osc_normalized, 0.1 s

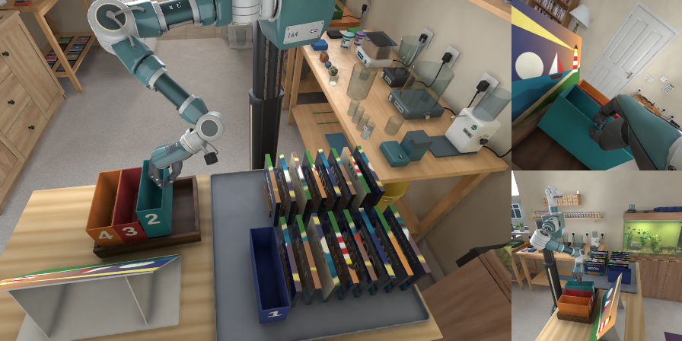R 311 -518 152, 2 -32 -95, -10 -94 32, 0, tips 16 40 124, 21 53 125, 8 51 124, -10 43 56, -22 42 51. Base. Camera 844 -474 757, -60 27 -76, 40 92 1

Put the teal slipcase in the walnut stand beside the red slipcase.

[0.014, -0.010, -0.040, 0.010, 0.024, 0.000, 1.00, 0.000, 0.000, 0.000, 0.000, 0.000, 0.000, 0.000, 0.000, 0.000, 0.000, 0.000, 0.000, 0.000, 0.000, 0.000, 0.000, 0.000, 0.000]
